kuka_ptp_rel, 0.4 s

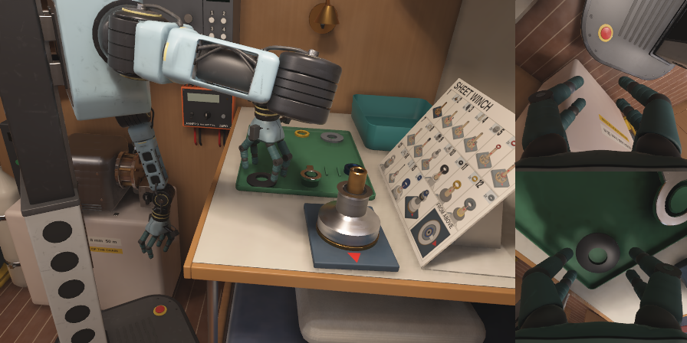R joints 81 54 -100 126 -105 79 -36, 365 -165 923, 0 -1 -100, 34 -94 1, 75, tips 19 -46 131, 19 46 132, -19 46 131, -19 -46 131. L joints 16 4 -111 15 -96 25 -128, 159 202 463, -20 2 -98, -90 -40 18, 46, tips 19 31 131, 19 -31 131, -19 -31 131, -19 31 131. Torso joints 754. Base. Camera -74 -879 1358, 45 76 -47, 87 -48 5

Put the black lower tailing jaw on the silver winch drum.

R: PTP_REL {A1 -0.35, A2 -0.30, A3 0.06, A4 -0.36, A5 0.00, A6 -0.30, A7 -0.09}
R: GRIP(75.0)
L: PTP_REL {A1 -0.02, A2 -0.04, A3 0.10, A4 -0.12, A5 0.11, A6 0.03, A7 -0.22}
L: GRIP(46.5)
